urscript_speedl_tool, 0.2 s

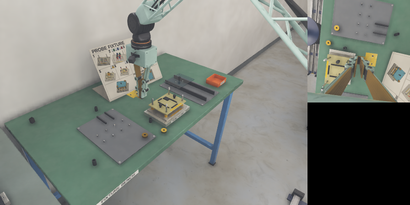R -52 586 925, -1 100 0, -77 0 64, 10. Base. Camera 710, 1 57 82, 100 -1 0

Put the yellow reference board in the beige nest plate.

speedl(in_tool([-0.021, -0.016, -0.014, 0.00, 0.01, -1.16]), a=5)
rq_move(255)
set_base([0.000, 0.000, 0.00])
